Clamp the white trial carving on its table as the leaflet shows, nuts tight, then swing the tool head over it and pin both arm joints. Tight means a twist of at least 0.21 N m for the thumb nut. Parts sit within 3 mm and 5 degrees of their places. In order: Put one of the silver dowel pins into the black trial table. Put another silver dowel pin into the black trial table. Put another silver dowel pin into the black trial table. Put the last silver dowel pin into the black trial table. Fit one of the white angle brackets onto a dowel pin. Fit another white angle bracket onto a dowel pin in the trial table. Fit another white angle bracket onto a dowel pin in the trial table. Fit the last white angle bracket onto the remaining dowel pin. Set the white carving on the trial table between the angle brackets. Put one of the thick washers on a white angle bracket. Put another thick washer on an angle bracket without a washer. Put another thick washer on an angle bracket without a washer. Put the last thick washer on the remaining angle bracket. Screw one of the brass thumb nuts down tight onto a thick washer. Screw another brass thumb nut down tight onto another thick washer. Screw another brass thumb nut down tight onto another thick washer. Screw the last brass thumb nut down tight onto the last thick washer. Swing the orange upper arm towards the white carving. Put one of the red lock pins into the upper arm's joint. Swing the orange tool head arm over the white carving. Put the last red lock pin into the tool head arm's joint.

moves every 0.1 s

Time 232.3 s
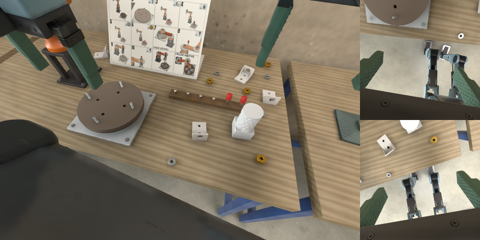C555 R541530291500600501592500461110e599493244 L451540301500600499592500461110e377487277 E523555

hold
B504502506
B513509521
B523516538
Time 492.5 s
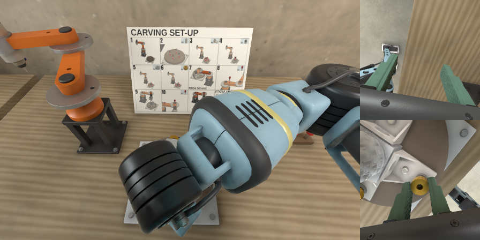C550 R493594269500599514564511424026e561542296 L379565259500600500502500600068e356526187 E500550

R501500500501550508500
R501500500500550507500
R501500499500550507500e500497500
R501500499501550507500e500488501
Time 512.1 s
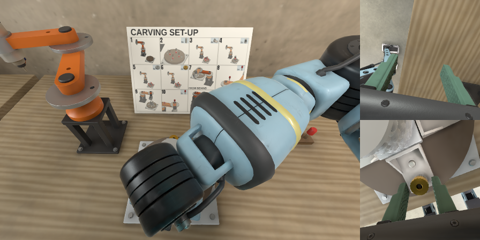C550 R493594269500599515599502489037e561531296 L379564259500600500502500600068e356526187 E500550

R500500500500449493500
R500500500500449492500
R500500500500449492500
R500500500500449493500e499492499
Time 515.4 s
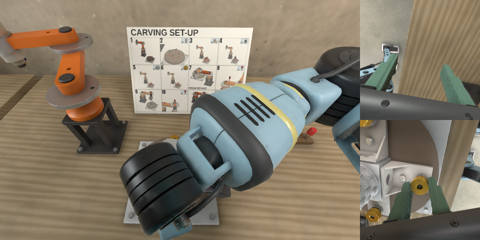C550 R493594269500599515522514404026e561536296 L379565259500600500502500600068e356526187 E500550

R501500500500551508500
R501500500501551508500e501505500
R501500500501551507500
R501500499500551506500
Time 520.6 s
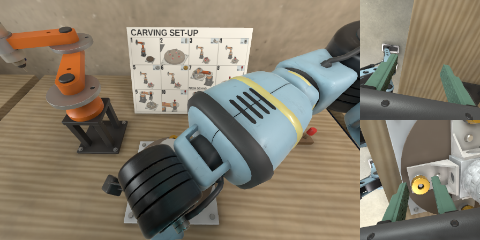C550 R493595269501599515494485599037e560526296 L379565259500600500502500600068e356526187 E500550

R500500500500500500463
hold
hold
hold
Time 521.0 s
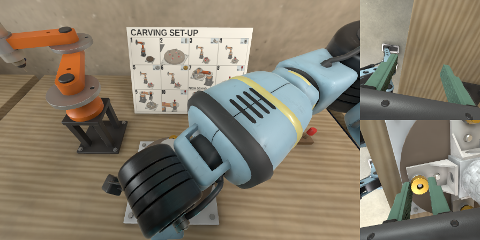C550 R493595269501599515494485599026e560526296 L379565259500600500502500600068e356526187 E500550

R500500499500504501500
R500500499500522504500e501499500
R500500499500541506500
R500500500500549507500
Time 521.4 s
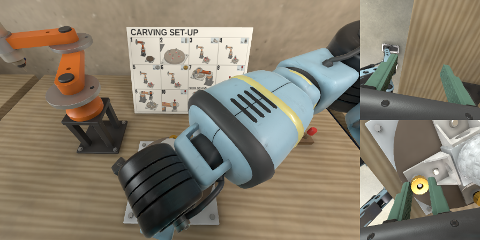C550 R493594269501599515536486592026e560526296 L379564259500600500502500600068e356526187 E500550

R500500500500551508500
R500500500500550508500
R500500500500550507500e502503501
R500500500500551507500
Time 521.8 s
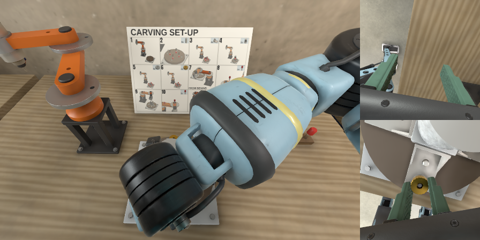C550 R493594269500599515591494541026e561529296 L379564259500600500502500600068e356526187 E500550

R500500500500551507500
R500500500500551507500
R500500500500551508500
R501500500500551508500e503503500
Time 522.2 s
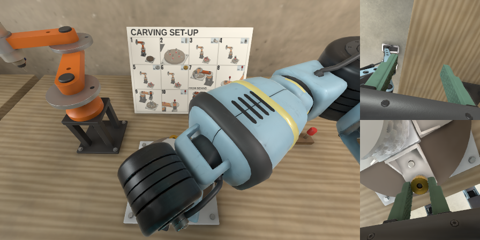C550 R493594269501599514594504465026e560532296 L379564259500600500502500600068e356526187 E500550

R501500500500551508500
R501500500501551508500
R501500500501551508500
R501500500501550507500
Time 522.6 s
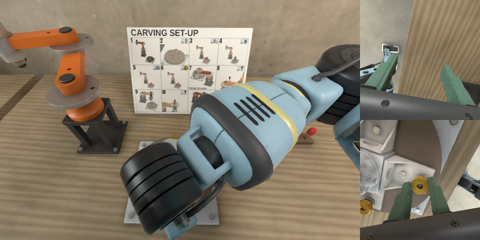C550 R493595269500599514542513410026e561534296 L379565259500600500502500600068e356526187 E500550

R501500500500550507500
R501500500500551507500e500505500
R501500500501551507500
R501500500501551507500
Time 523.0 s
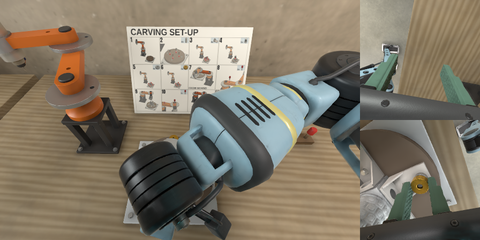C550 R493594269500599515466514407026e561537296 L379564259500600500502500600068e356526187 E500550

R501500500501551507500
R501501499500551507500
R501501499500551507500
R501500499500551507500e501507500
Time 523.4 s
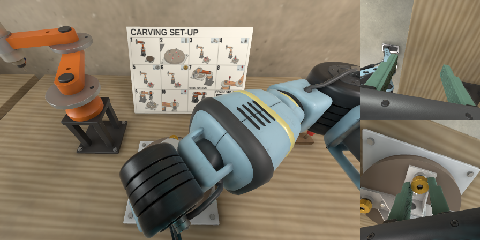C550 R493594269500599515409506458026e561541296 L379564259500600500502500600068e356526187 E500550

R501500500500547507500
R500500500500530504500
hold
hold
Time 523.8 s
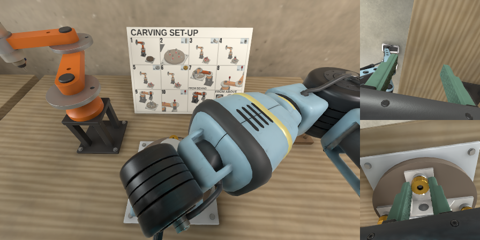C550 R493594269500599515400501492028e561543296 L379564259500600500502500600068e356526187 E500550

R501500501500501500500
hold
R501500501501501500517
hold
hold
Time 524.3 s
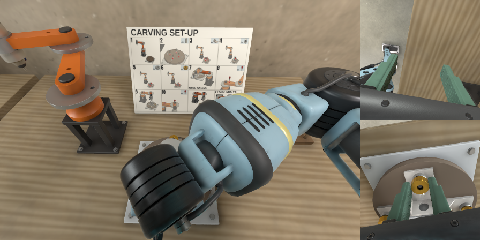C550 R493594269500599515400501493027e561543296 L379564259500600500502500600068e356526187 E500550

hold
hold
hold
R500498500500499500500
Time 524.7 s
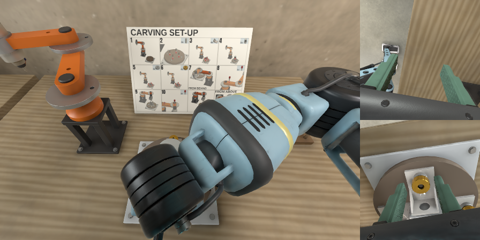C550 R493594269500599516400501493044e561543296 L379564259500600500502500600068e356526187 E500550

R501486501499498501500
R505474504499496504500
R515472512497488512500
R525476519496480519500e577522486
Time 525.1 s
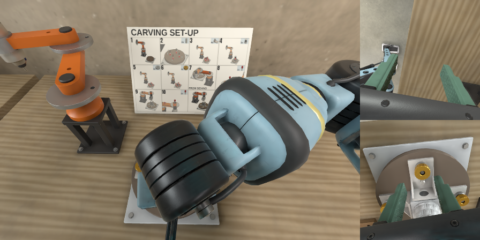C550 R496585271490599513402492484044e572541296 L379565259500600500502500600068e357526187 E500550

R531484523498476523500e586548472
R532492524500476525500e584546458
R530496524502478524500e577532450
R526497525505480524500
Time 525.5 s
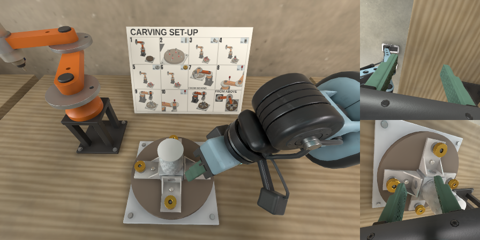C550 R509580281454589501422460452044e607557279 L379564259500600500502500600068e356526187 E500550

R524498526506481524500
R519497533507482523500
R512496543509484524500
R499497548508489519500
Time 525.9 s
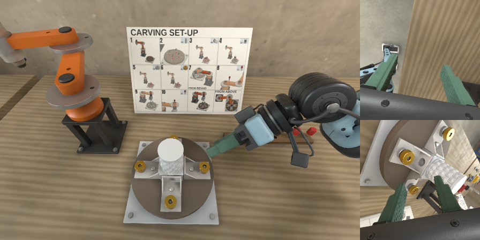C550 R517578296426566493457444430044e622565263 L379564259500600500502500600068e356526187 E500550

R485499548505494511500
R473501546503496505500
R468503543
R471506537
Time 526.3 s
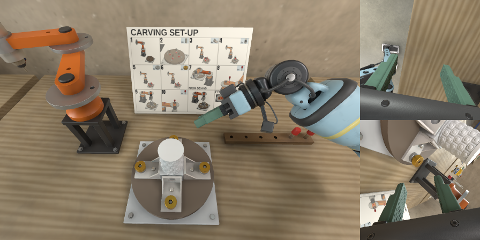C550 R508578317419558490468443424044e608570273 L379564259500600500502500600068e356526187 E500550

R476510529
R485509517
hold
hold
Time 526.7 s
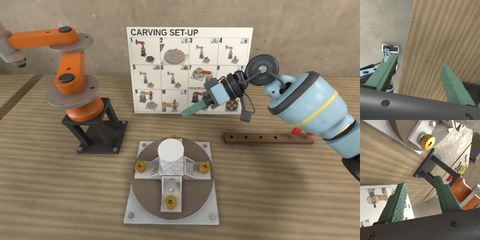C550 R502581325419558491468443424044e600570279 L379564259500600500502500600068e356526187 E500550

hold
hold
B501498500
B502494500
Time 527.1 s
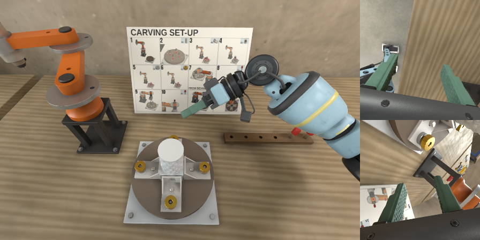C550 R502581325420559491467443424044e600570279 L379565259500600500502500600068e356526187 E500550

B504490500
B506485500
B508480501
B510476501
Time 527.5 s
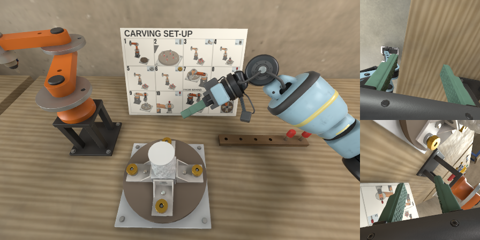C550 R502581325420559491467444424044e600570279 L379565259500600500502500600068e356526187 E500550

B511472501
B512469500
B513467501
B514466501
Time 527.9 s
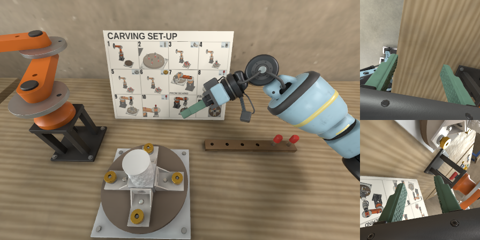C550 R502581325420559491467444424044e600570279 L379564259500600500502500600068e356526187 E500550

B514464501
B515463501
B515464501
B514465500
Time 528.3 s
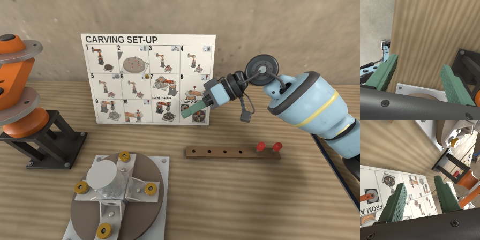C550 R501581325420559491467443424044e600570279 L379564259500600500502500600068e356526187 E500550

B513466500
R499500500 B512469501
B512471501
B510475501
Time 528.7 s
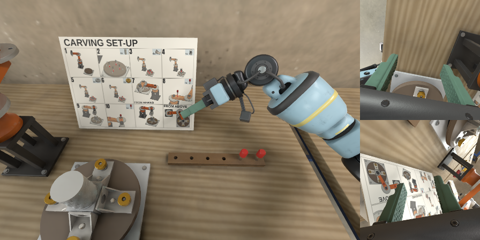C550 R501581325420559491467443424044e600570279 L379564259500600500502500600068e356526187 E500550

B509479501
B507483500
B505487500
B503492500
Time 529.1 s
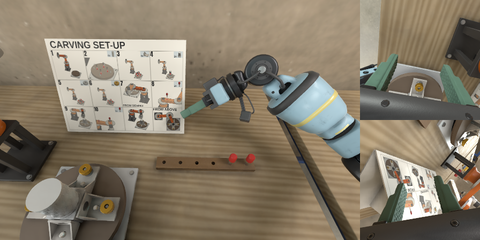C550 R501581325420559491467443424044e600570279 L379564259499600500502500600068e356526187 E500550

hold
hold
hold
hold
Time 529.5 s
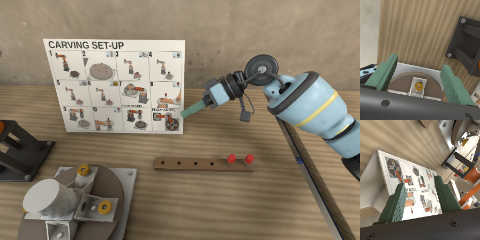C550 R501581325420559491467444424044e600570279 L379565259500600500502500600068e356526188 E500550

hold
R512494509
R523489518
R529491526501498503500
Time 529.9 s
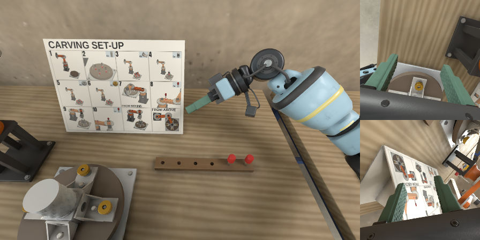C550 R506579329420559491467444424044e601568279 L379564259500600500502500600068e356526187 E500550

R527496530503497507500
R511498526505495512500
R494498517507494514500
R485502511508494515500
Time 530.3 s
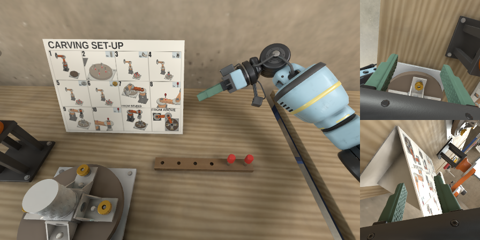C550 R512577340412546488482445418044e597571280 L379564259500600500502500600068e356526187 E500550

R483507510507495515500
R486518507505496512500
R491524504504498508500
R496517502
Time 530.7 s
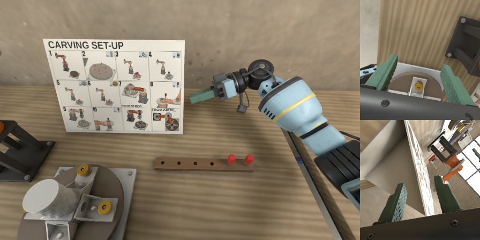C550 R506584343406531486497450413044e589578280 L379564259500600500502500600068e356526187 E500550

R499506500501500501500
hold
hold
R488500501
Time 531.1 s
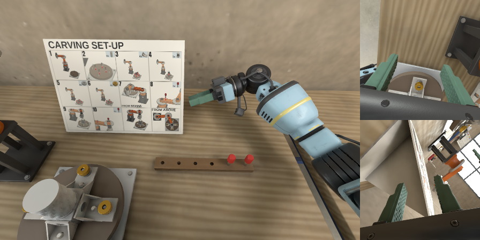C550 R506585343406530486498451413044e588579280 L379564259500600500502500600068e356526187 E500550

R476500502
R472500502
R476500501
R486500500
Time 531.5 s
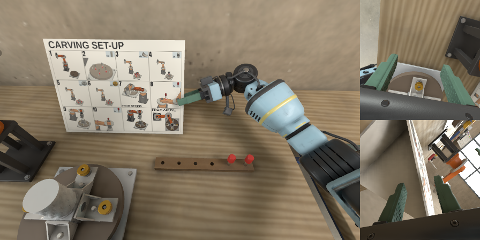C550 R495585344406530486498451413044e582578283 L379564259500600500502500600068e356526187 E500550

hold
hold
R500500500500499500460
R500500500500499500460
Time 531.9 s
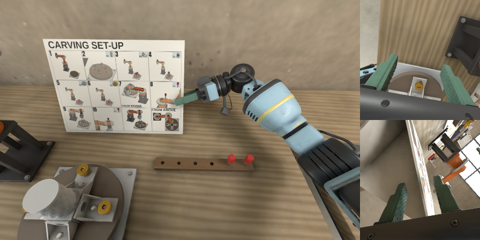C550 R494585344406530485498451413035e581578283 L379564259500600500502500600068e356526187 E500550

R499500500500500500465
R500500500
hold
hold
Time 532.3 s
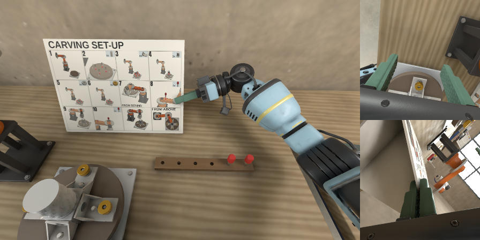C550 R494585344406529485498451413003e581578283 L379564259500600500502500600068e356526187 E500550

R503501502
R514500508
R527500514
R537499512
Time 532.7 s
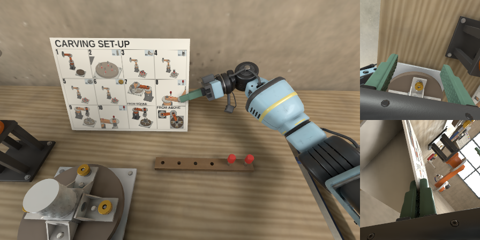C550 R500585346406529485499451413003e582576284 L379564259500600500502500600068e356526187 E500550

R542499506
R544499502
R542500500
R537501500
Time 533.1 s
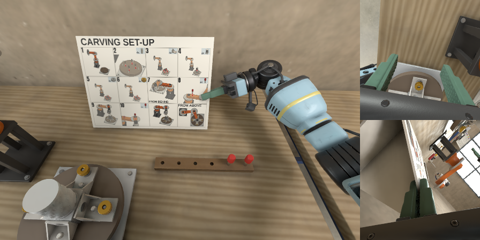C550 R518585348406529485498451413003e590575282 L379564259500600500502500600068e356526187 E500550

R530502500
R517501500
hold
hold
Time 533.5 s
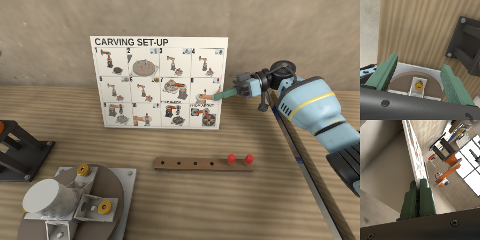C550 R526585348406529485498451413003e594574280 L379564259500600500502500600068e356526187 E500550

R500501500
L499498501500500500504
L495487506
L490477514e496494516
L482476525e495489524
